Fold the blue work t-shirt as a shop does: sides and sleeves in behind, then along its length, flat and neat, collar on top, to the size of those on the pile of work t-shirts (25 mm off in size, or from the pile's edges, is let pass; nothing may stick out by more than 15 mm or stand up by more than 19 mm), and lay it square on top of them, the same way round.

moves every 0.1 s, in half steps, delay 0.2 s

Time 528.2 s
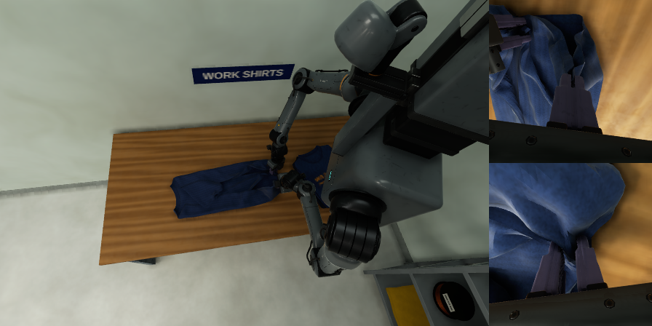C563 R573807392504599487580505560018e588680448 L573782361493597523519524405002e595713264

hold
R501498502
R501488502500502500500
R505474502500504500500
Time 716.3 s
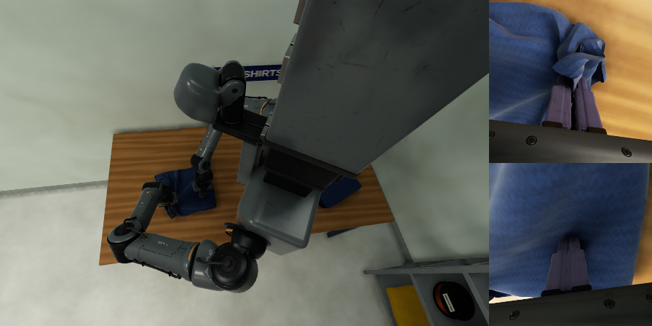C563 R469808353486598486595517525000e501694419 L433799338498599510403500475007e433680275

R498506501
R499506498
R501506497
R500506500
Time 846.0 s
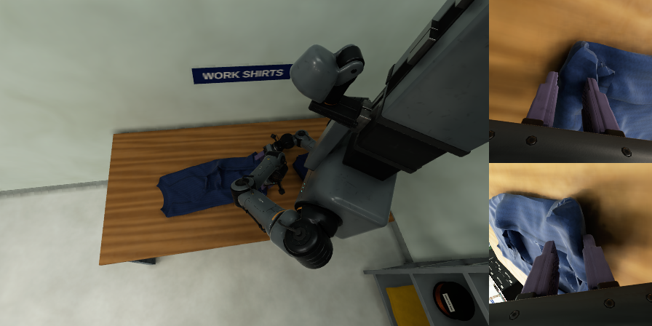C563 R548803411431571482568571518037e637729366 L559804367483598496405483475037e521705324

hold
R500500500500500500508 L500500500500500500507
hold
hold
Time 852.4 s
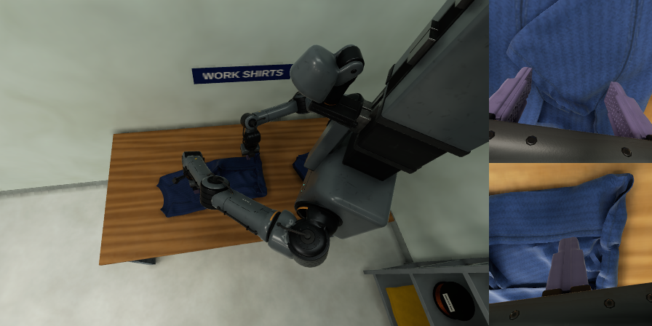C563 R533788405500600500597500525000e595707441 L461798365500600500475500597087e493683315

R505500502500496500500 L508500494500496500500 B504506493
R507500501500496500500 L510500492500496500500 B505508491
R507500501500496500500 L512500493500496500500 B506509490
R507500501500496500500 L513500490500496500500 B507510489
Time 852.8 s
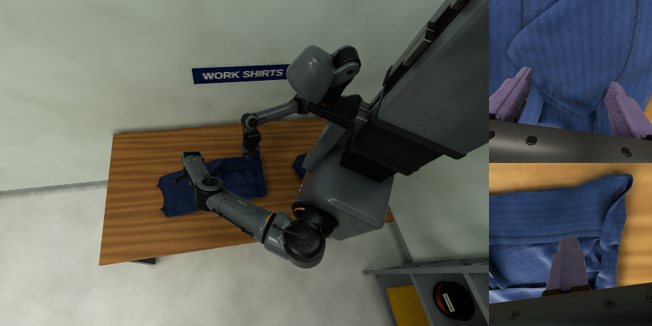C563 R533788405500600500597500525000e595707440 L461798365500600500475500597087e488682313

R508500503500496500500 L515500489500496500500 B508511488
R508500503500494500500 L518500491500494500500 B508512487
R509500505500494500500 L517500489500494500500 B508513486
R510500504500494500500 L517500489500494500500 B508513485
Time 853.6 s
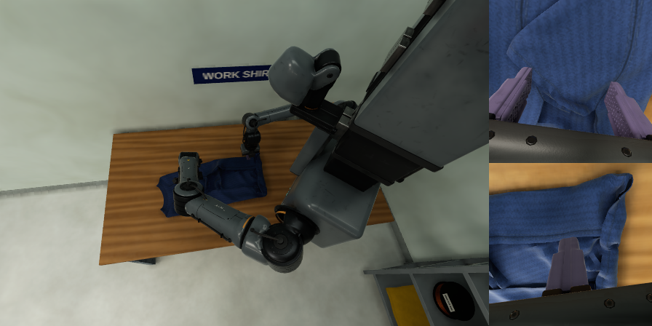C563 R533788405500600500597500525000e598706435 L461798365500600500474500597087e471681309

R510500503 L518500491 B508512487
R510500504500496500500 L516500491500496500500 B507511488
R506500504500494500500 L514500492499494498500 B506510489
R508500503 L512500493 B506509490
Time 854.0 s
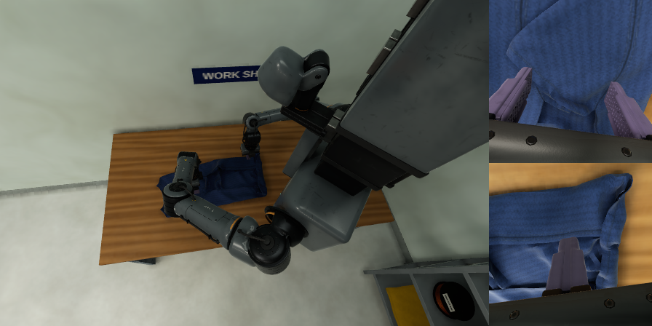C563 R533788405500600500597500525000e599705432 L461798365499600500475500597087e464681308

R507500501500498500500 L512500493500498500500 B505508491
R503500501500498500500 L508500494500496500500 B504507493
R504500500500498500500 L507502497 B503505494
R503500501500498500500 L504502498 B502503496
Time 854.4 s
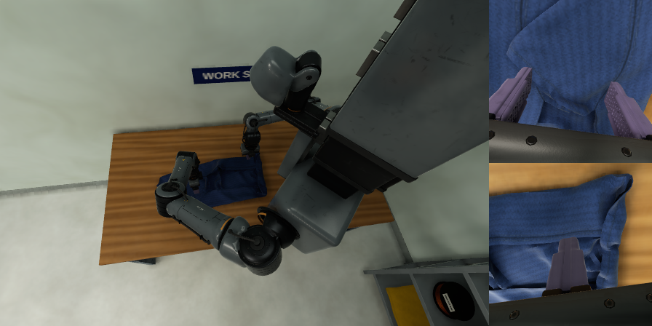C563 R533788405500600500597500525000e600705430 L461798365500600500475500597087e459681308

L503500501
hold
hold
hold
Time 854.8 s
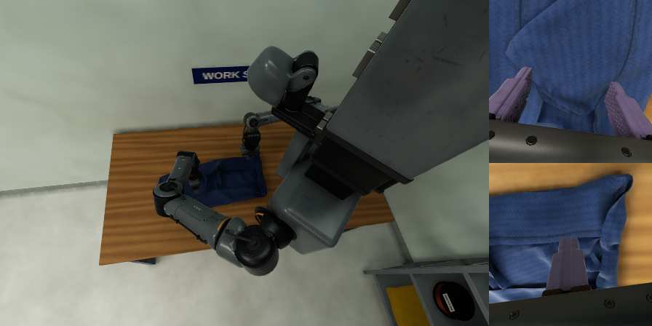C563 R533788405500600500597500525000e600705430 L461798365500600500475500597087e458681308

hold
R501506502 L500504500
R501512502e500494504 L497508499
R503514503e497490508 L497512499
R502516506e499492507 L496512500
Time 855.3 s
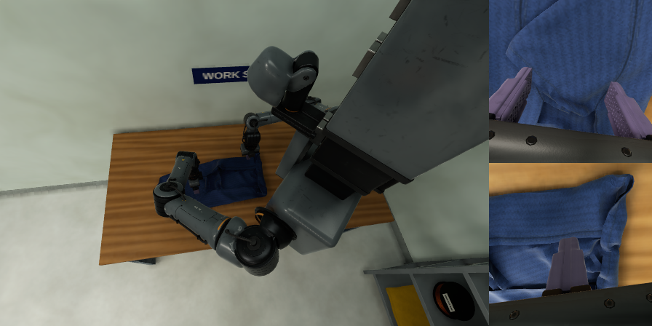C563 R533789405500600500597500525000e600704430 L461799365500600500475500597087e458682308

R502518506 L496514500
R504520505 L497516499
R503522503 L497516499
R504522505 L497516499
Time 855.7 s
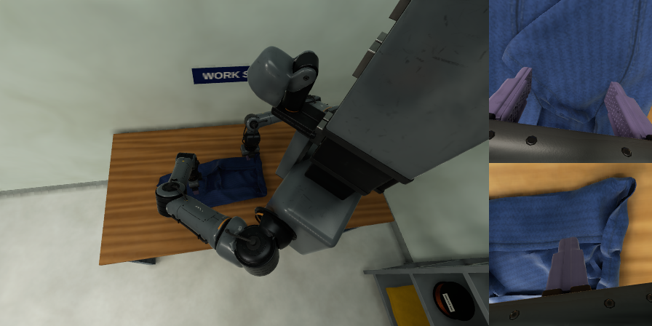C563 R534793406500600500597500525000e600704431 L460802365500600500475500597087e460684309

R500520506 L496516500
R502520506 L496516500
R502520506 L496514500
R502518504 L497514497
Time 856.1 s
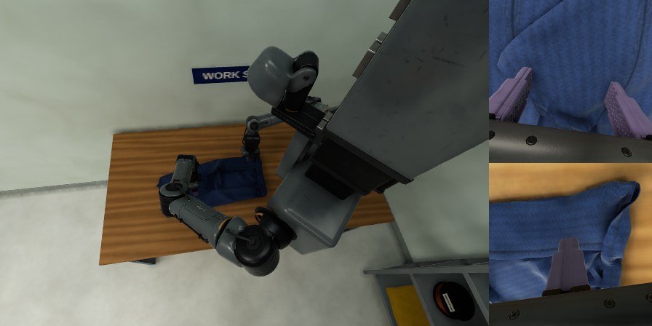C563 R534798407500600500597500525000e601705430 L459805365500600500475500597087e462686310

R502516504 L497512499
R503512501 L497508499
R503506501 L498504501
R500502500
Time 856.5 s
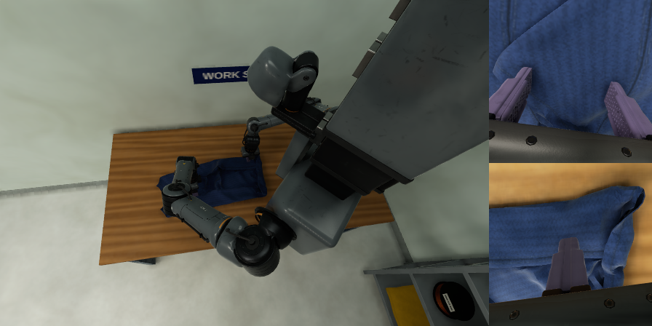C563 R535801408500600500597500525000e601705429 L458808365500600500475500597087e463688310

hold
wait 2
L500502500
L500504500
hold
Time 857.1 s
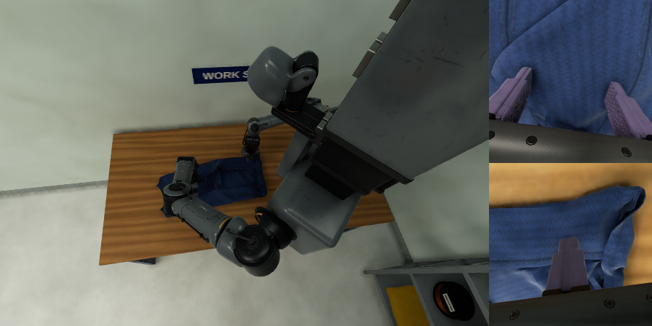C563 R535801408500600500597500525000e601705429 L458808365500600500475500597087e463688310

L502504499
L500504500
hold
L500502500
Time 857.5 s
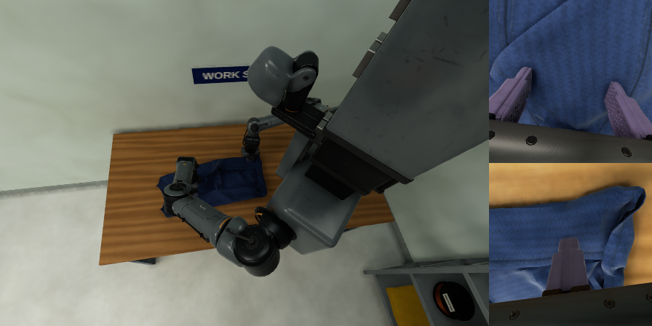C563 R535801408500600500597500525000e601705429 L458809365500600500475500597087e464689311

L500504500
L500504500
L500504500
hold
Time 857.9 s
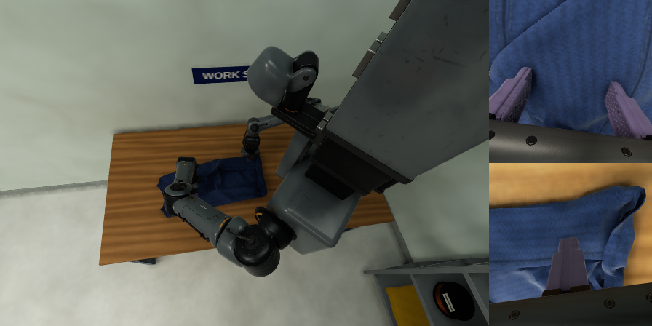C563 R535801408500600500597500525000e601705429 L458810365500600500475500597087e464689311

L500502500
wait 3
L500502500
hold
L500504500
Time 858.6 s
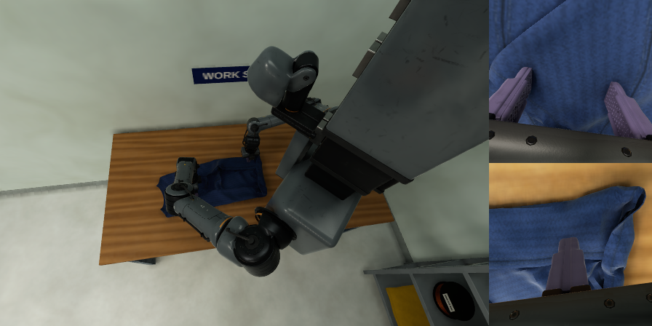C563 R535801408500600500597500525000e601705429 L458810365500600500475500597087e465690311

L500504500
hold
L500504500
hold
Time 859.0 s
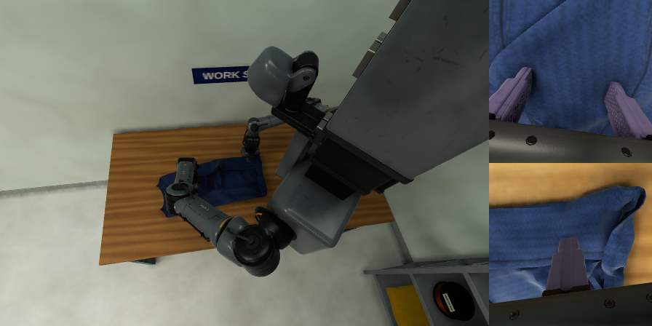C563 R535801408500600500597500525000e601705429 L458811365500600500475500597087e465690311

L502504499
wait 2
R502508499
R502514499 L500506500
R503518497500498500500
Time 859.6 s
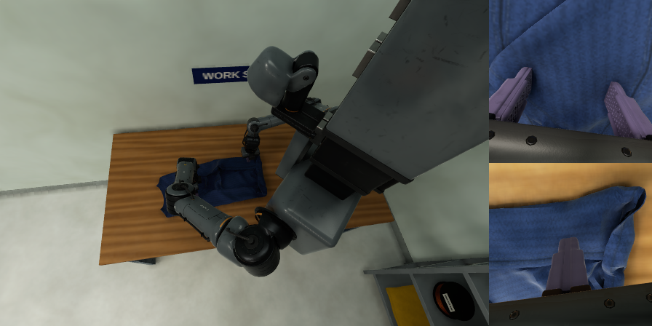C563 R535802408500600500597500525000e601706429 L458811365500600500475500597087e465690311

R503518497
R504518498
R506516500
R508514499
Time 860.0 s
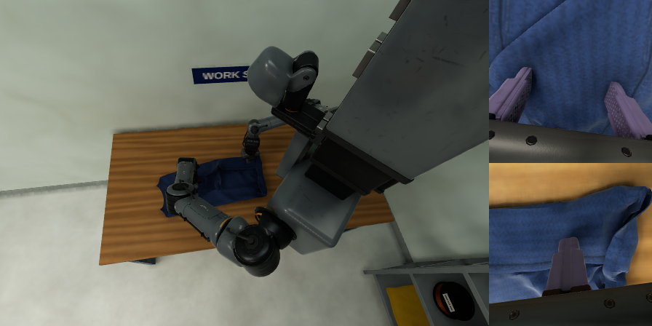C563 R535806407500600500597500526000e601707428 L458811365500600500475500597087e465690312

R509514501
R512510502
R514508503
R519506505 L502506499
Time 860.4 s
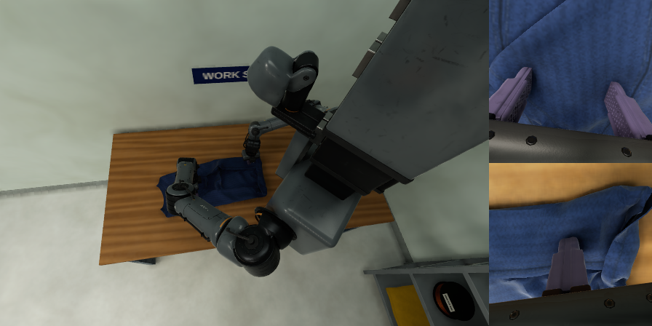C563 R537809407500600500597500526000e602707427 L458811365500600500475500597087e465690311

R522504506
R526504506
R528502506
R526500506
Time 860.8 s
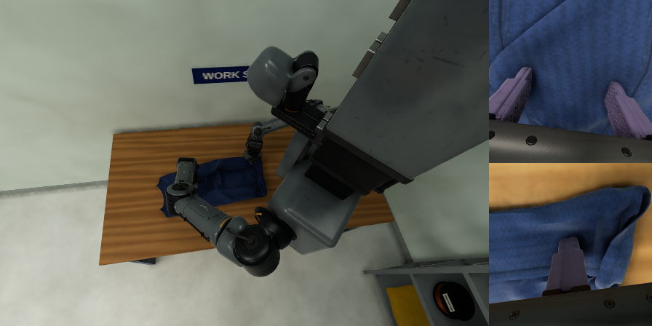C563 R541810408500600500597500526000e606706428 L458811365500600500475500597087e465690311

R527500508
R526502506
R528502506
R529500508
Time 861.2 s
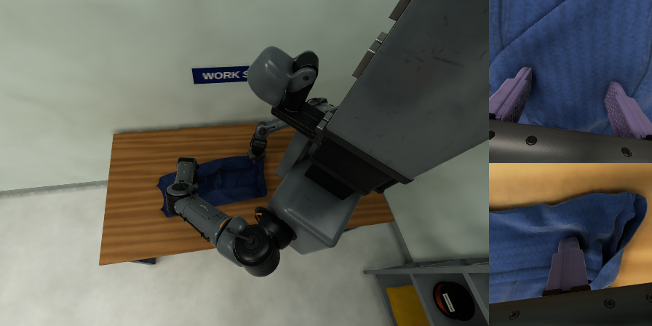C563 R547810410500600500597500526000e611704429 L458811365500600500475500597087e465690311

R530500509
R529500508
R528502506
R529502508
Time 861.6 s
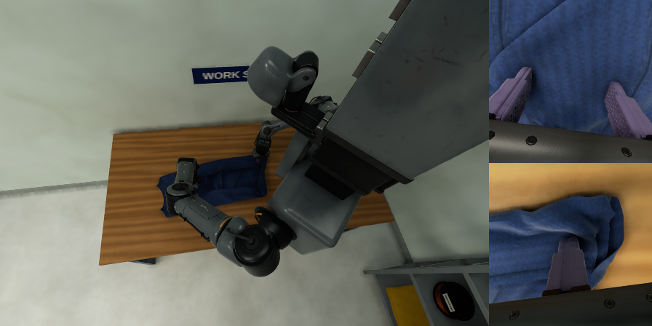C563 R553810411500600500597500526000e616701430 L458811365500600500475500597087e465690311

R530500509
R532500509 L502508499
R532500509
R531500507
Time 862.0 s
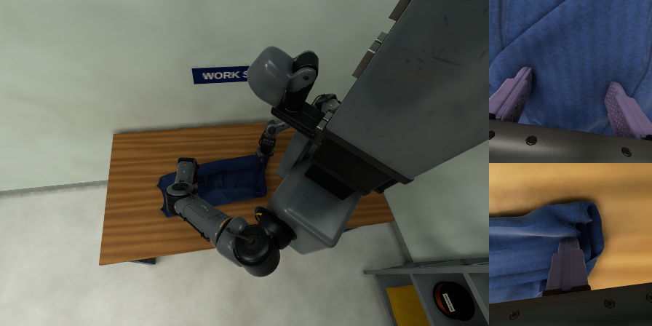C563 R559810413500600500597500526000e620698431 L458811365500600500475500597087e465690311

R529500508
R528500506
R526500506
R526498505
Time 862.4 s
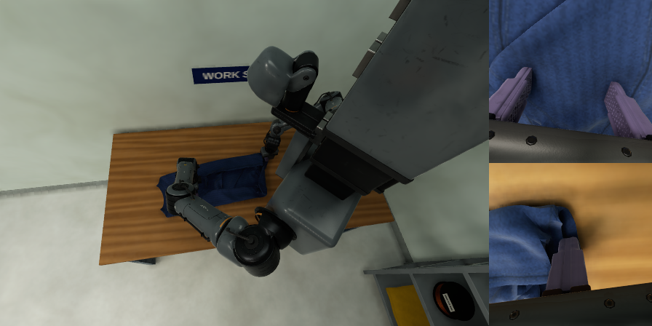C563 R565810415500600500597500526000e625695432 L458811365500600500475500597087e465690311

R523494504
R520486501
R519478499
R514476498
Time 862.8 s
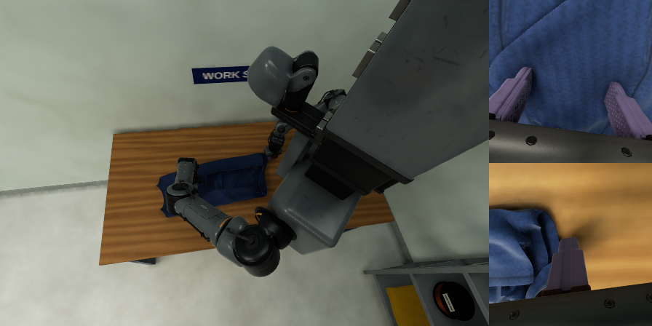C563 R570809416500600500597500526000e628692433 L458811365500600500475500597087e465690311

R510478498
R502478495
R502480495
R500482494
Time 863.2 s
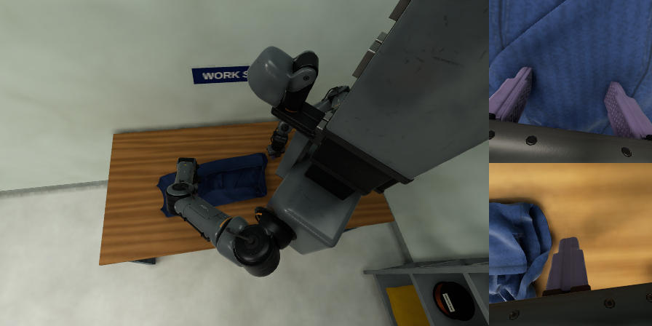C563 R573804415500600500597500526000e631688434 L458811365500600500475500597087e465690311

R499482492
R496482491
R496482491
R496484491
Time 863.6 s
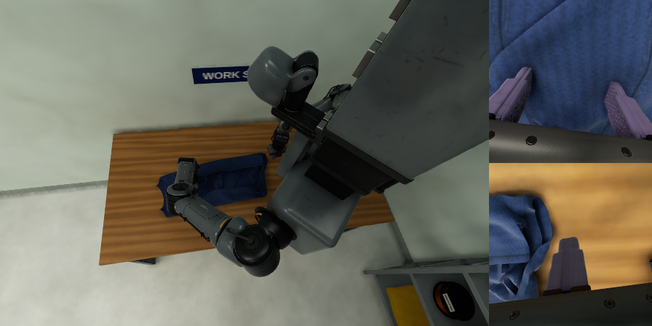C563 R573800413500600500597500526000e631686434 L458811365500600500475500597087e465690311

R494484492
R494486490
R494488490
R492488490
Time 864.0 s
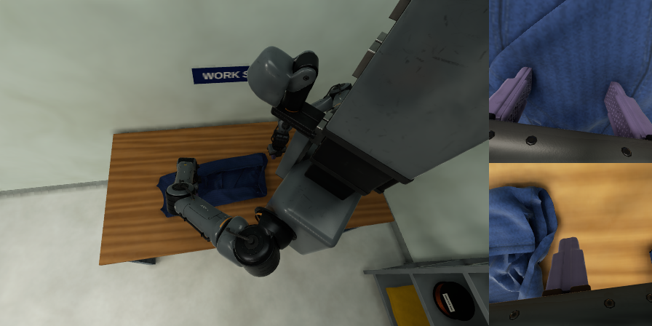C563 R571796411500600500597500526000e631686435 L458811365500600500475500597087e465690311

R491488493
R494494496
R499498498
hold
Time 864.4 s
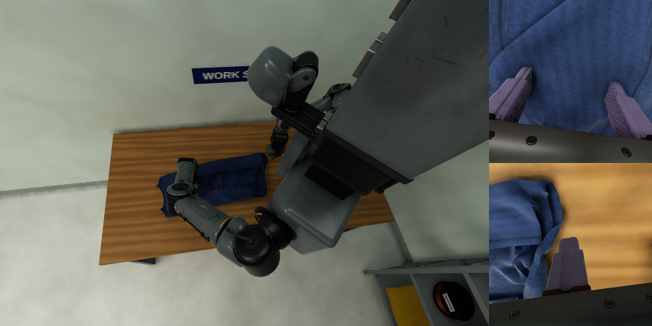C563 R569794409500600500597500526000e630686435 L458811365500600500475500597087e465690311

hold
hold
hold
R502500499 L502506499
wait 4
R494498492
R488496481
R483494475
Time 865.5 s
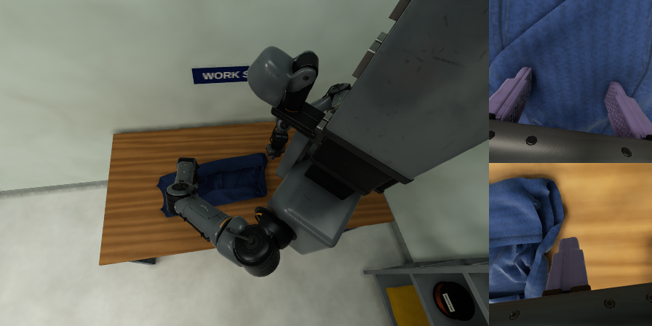C563 R569794409500600500597500526000e630687435 L458811365500600500475500597087e465690311

R482494473
R481494469
R477496466
R477496464
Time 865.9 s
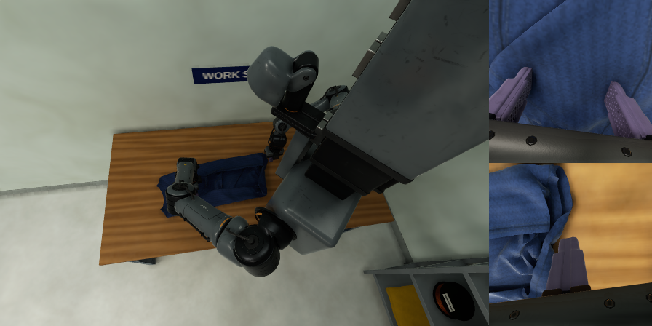C563 R565793403500600500597500526000e626691434 L458811365500600500475500597087e465690311

R476496462
R475498460
R473498459 L501508497
R473500459
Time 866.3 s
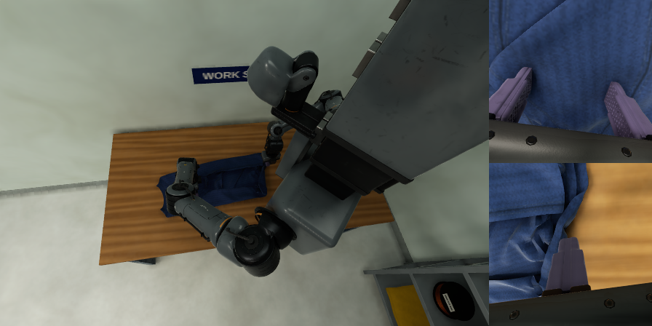C563 R560792395500600500597500526000e620698432 L458811365500600500475500597087e465690311

R473500459
R472502458
R472502458e455528484
R474504457e448520489
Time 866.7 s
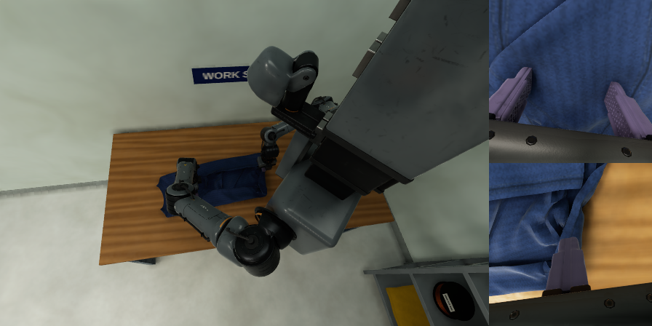C563 R554791386500600500597500526000e611705428 L458811365500600500475500597087e465690311

R472508458e443516493
R473510459e443512493
R476510462e445508492
R477510464e448506493
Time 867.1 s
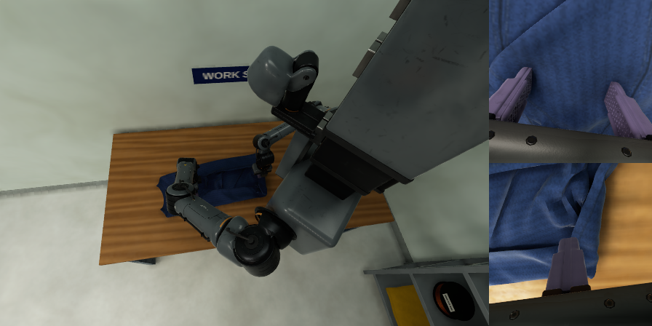C563 R547793377500600500597500526000e599709426 L458811365500600500475500597087e465690311

R477510466e449506493
R480510467e459508489
R482510471
R485510474
